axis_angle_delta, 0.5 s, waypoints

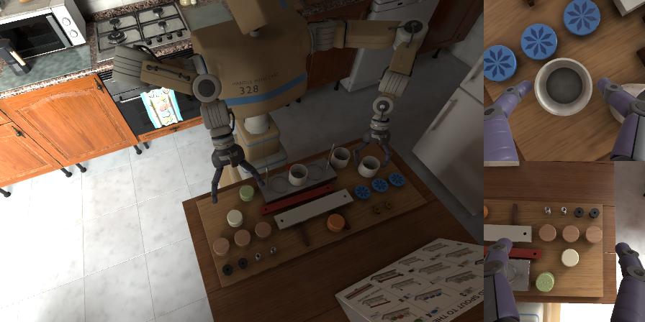R 488 -248 259, 54 0 -84, 0 -100 0, 126, tips 0 -74 146, 0 74 147. L 465 290 60, 41 -22 -88, -47 -88 0, 81, tips 0 49 146, 0 -49 147. Base. Camera 868 -324 963, -55 14 -82, 35 94 -7

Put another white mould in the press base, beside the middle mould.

right position: 0.0 0.0 0.0; thumb: 0.0 0.0 0.0; index: 0.0 0.0 0.0
left position: 0.0 0.0 0.1; rotation: -0.26 0.60 -0.76 0.6; gripper: 4.8; thumb: 0.0 -1.3 0.0; index: 0.0 1.4 0.0
